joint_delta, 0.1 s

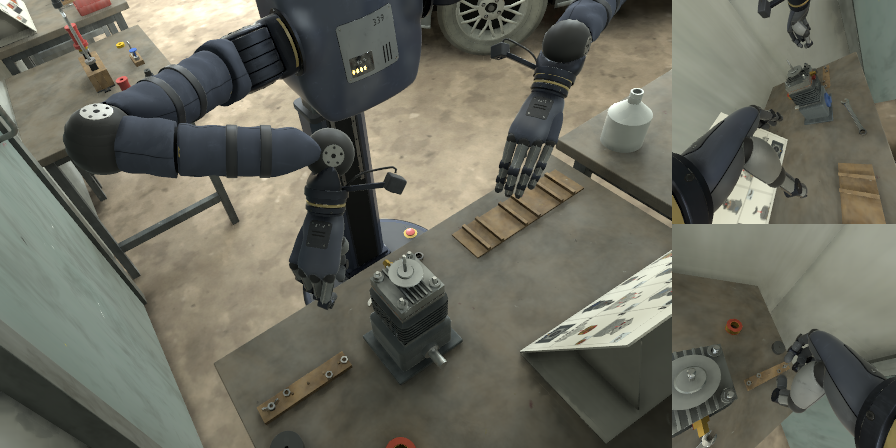R joints 117 59 -125 131 60 -92 120, 453 -310 233, 0 -2 -100, 65 -76 1, 12, tips 17 28 106, 18 66 108, 6 44 74, -10 40 66, -22 39 60. L joints 82 57 -86 126 82 -43 9, 440 75 248, 3 -19 -98, -47 87 -18, 96, tips 15 14 122, 21 -109 123, 4 -109 124, -13 -109 121, -28 -107 100. Torso joints 704. Base. Camera 896 -456 894, -63 25 -74, 52 84 -16

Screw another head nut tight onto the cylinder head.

R496580509511454555366500t500500500i501500500m500500500r500499500l500500500 L501500500499501499499500t500500500i500500500r500500500l500500499 B500500500
